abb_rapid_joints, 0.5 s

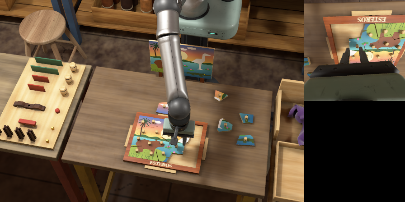R joints 8 61 27 66 -28 59 16, 699 71 61, 0 0 -100, 8 -100 0, 28. Torso joints 587. Base. Camera 1502 222 1480, -55 -17 -81, -22 97 -5
MoveAbsJ [7.7,61.2,26.9,65.8,-27.5,58.8,16.5], vmax, fine, tool0;
g_MoveTo 27.9;
Set_torso [587.4];
Set_base [0.0,0.0,0.0];

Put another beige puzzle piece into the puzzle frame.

MoveAbsJ [4.8,60.1,30.2,69.6,-30.9,58.0,4.7], vmax, fine, tool0;
Set_base [0.0,0.2,0.0];
